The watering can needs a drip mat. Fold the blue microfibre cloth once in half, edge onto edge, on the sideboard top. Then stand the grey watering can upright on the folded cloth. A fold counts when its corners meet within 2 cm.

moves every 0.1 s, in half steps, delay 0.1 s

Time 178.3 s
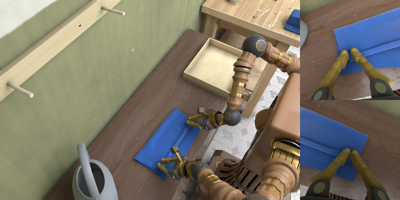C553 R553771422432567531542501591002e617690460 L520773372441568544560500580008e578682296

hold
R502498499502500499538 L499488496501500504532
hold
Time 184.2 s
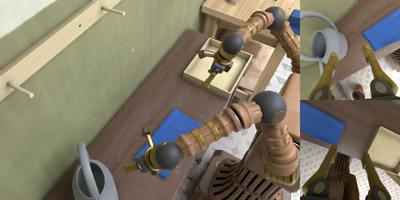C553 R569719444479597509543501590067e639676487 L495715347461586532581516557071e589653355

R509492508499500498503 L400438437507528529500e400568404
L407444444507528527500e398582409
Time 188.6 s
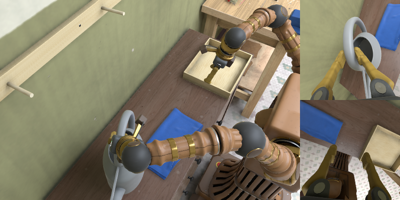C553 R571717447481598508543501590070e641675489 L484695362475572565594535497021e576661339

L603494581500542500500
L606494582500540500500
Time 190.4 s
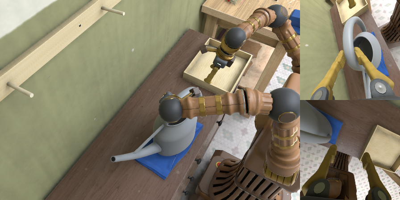C553 R571717447481598508543501590070e641675489 L531703402518572567575534443021e599649357

hold
L505494496
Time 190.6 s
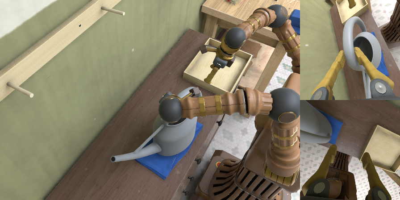C553 R571717447481598508543501590070e641675489 L531703402517572567575534443021e599649357

hold
hold
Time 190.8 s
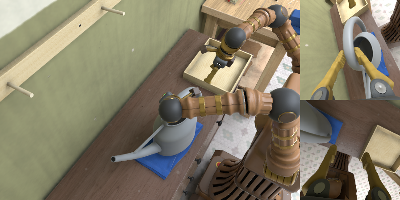C553 R571717447481598508543501590070e641675489 L531703402517572567575534443021e599649357

hold
L499492492500494500500
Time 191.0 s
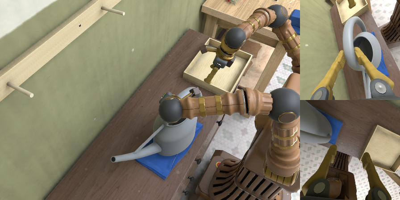C553 R571717447481598508543501590070e641675489 L531703402517572567575534443021e599649357

L494492487500488500500
L488492481500480500500
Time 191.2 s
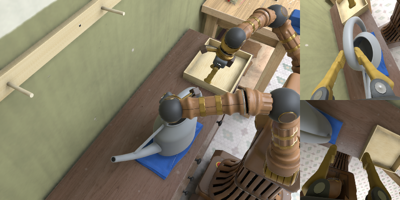C553 R571717447481598508543501590070e641675489 L531703401517572567575534444021e599649356

L485496480500478500500
L489504485500482500500
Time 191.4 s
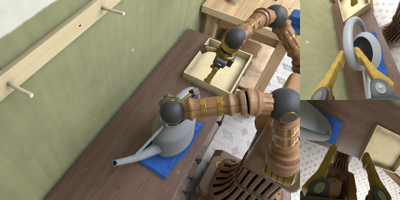C553 R571717447481598508543501590070e641675489 L529703400513572568578535448021e600649356

L498512492
L509514501
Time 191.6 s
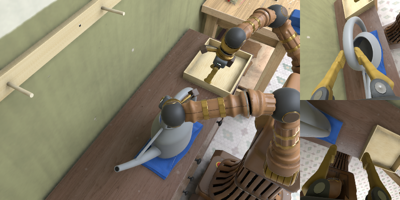C553 R571717447481598508543501590070e641675489 L528704399509572569581535453021e601648356

L516510510499498498500
L518504511
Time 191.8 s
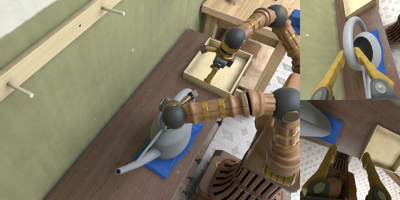C553 R571717447481598508543501590070e641675489 L528706399508572569582535454021e601648357

L516500510
L512500505
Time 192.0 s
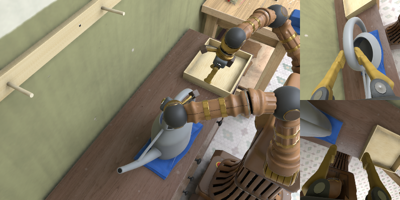C553 R571717447481598508543501590070e641675489 L529707400507572569582535455021e602648358

hold
hold
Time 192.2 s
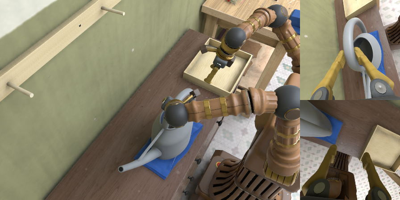C553 R571717447481598508543501590070e641675489 L530707401507572569582535455021e603648358

hold
hold
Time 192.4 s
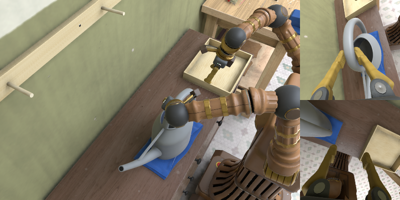C553 R571717447481598508543501590070e641675489 L530707401507572569582535455021e603648358

L503494497
hold
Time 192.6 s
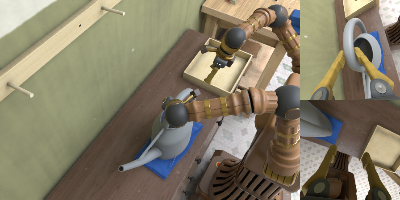C553 R571717447481598508543501590070e641675489 L530707401507572569582535455021e603648358

hold
L505496496500500500500
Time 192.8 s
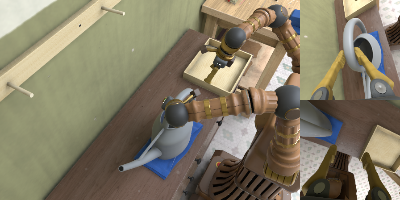C553 R571717447481598508543501590070e641675489 L530707401508572569582535455021e603648358

L505494496
hold
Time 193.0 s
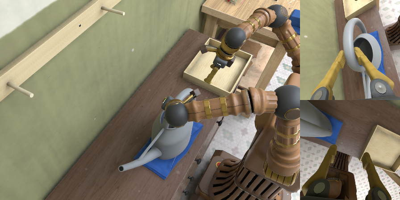C553 R571717447481598508543501590070e641675489 L530707401508572569582535455021e603648358

hold
hold
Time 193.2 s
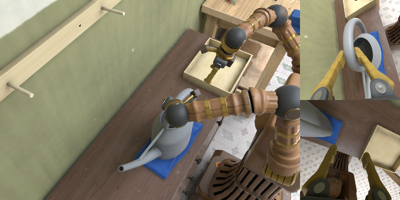C553 R571717447481598508543501590070e641675489 L530707401507572569582535455021e603648358

L504500499500500500535
hold
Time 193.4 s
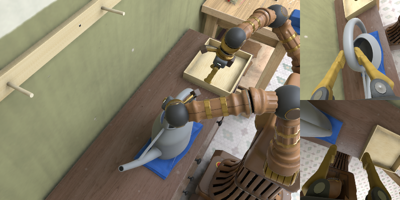C553 R571717447481598508543501590070e641675489 L530707401507572569582535455021e603648358

hold
hold
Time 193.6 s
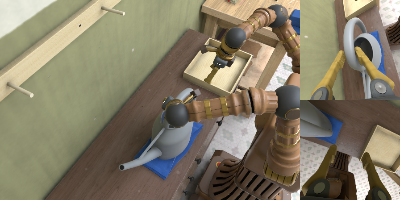C553 R571717447480598508543501590070e641675489 L530707401507572569582535455033e603648358

hold
hold
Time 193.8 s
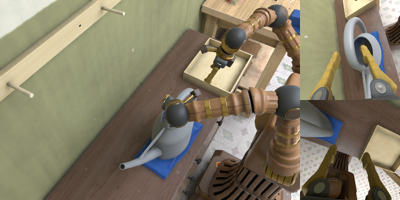C553 R571717447480598508543501590070e641675489 L530707401507572569582535455056e603648358

L503496497500500500505
L502484487
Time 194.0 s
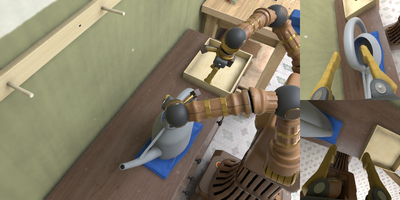C553 R571717447480598508543501590070e641675489 L530707401507572569582535455056e603648358

L500468475500500500512
L496450461e471512513
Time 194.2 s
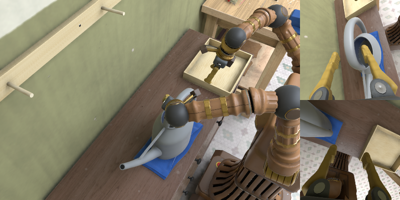C553 R571717447480598508543501590070e641675489 L530706401508572569582535455061e603648358

L493434450500500500505e464514520
L481424439e452516507
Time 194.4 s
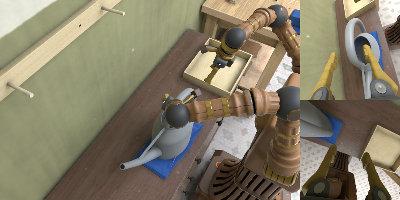C553 R571717447480598508543501590070e641675489 L529703398507572569582535455069e604648357

L472420431500500500504
L464424427
